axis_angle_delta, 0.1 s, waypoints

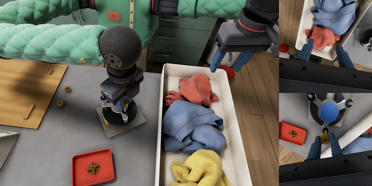R 729 110 1024, 0 0 -100, -82 58 0, 22. L 648 379 1132, -1 0 -100, 17 -99 0, 56. Base. Camera 1002 172 1470, -57 -4 -82, -11 99 3

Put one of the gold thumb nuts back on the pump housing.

right position: 0.1 0.0 -1.5; gripper: 0.0
left position: 0.0 0.1 0.0; rotation: 0.66 -0.64 -0.39 0.2
base: 0.0 0.0 0.0
